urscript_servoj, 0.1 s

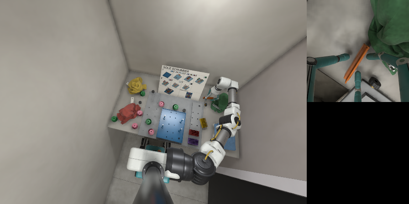R joints 61 40 -53 36 -116 81 -16, 656 -455 804, 0 0 -100, -99 -11 0, 45, tips 0 -28 199, 25 15 200, -25 14 200. Torso joints 417. Base. Camera 45 -1 1919, 40 7 -92, 16 -99 -1
servoj([1.0619, 0.7010, -0.9314, 0.6281, -2.0280, 1.4117, -0.2761])
rq_move(190)
set_thumb([0.000, -0.028, 0.199])
set_index([0.025, 0.015, 0.200])
set_middle([-0.025, 0.014, 0.200])
set_torso([0.417])
set_base([0.000, 0.000, 0.0000])

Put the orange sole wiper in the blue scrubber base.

servoj([1.0608, 0.7064, -0.9315, 0.6405, -2.0266, 1.4164, -0.2699])
rq_move(189)
set_thumb([0.000, -0.029, 0.199])
set_middle([-0.025, 0.015, 0.200])
set_base([0.000, 0.000, 0.0001])
